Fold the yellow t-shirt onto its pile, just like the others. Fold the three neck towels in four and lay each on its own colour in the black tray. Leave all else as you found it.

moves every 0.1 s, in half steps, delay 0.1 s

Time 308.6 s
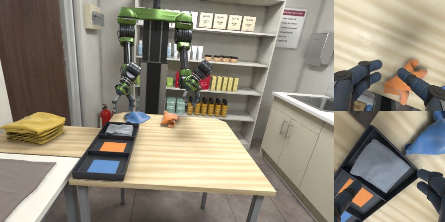C520 R444598520500600491567506574092t500445645i512554646m488554647e435570618 L543589542501600500406501465025t500521645i512480647m488480647e542573623

R458514584504466501500t500512500i500487500m500488500
R452518592506462502500t500512500i500488500m500488500
R449520592506462502500t500512500i500488500m500488500
R449522592506462502500t500512500i500488500m500488500
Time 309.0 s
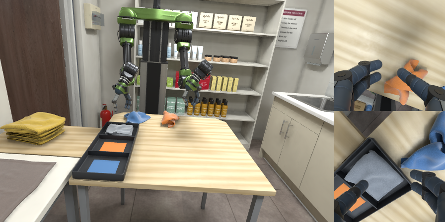C520 R439600530500600493555505583067t500457646i512541646m488542647e431576628 L543589542500600500406500465025t500521645i512480647m488480647e542573623

R451520593507462500500t500512500i500488500m500488500
R451518596507462500500t500512500i500488500m500488500
R451516596507462500500t500504499i500498499m500497499
R455514591506464502500t500512497i500491498m500491498
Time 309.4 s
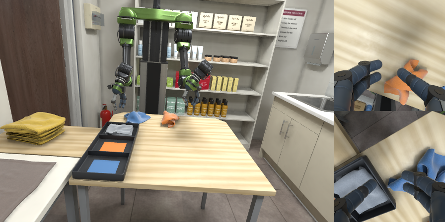C520 R432603544500600497537503593038t500472646i512527647m488528647e425581641 L543589542500600500406501465025t500521645i512480647m488480647e542573623

R466510567504472501500t500502500i500499500m500499500
Rt500509498i500492499m500492499
Rt500498501i500500501m500499501
Rt500504499i500497499m500496499
